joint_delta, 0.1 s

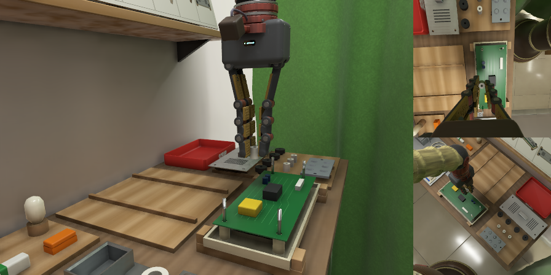R joints 20 15 35 91 1 39 108, 553 -183 941, 0 1 -100, -78 62 1, 13. Torso joints 255. Camera 705 248 1056, -16 -96 -22, -98 18 -3

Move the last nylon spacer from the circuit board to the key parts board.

R554481508523491491453497
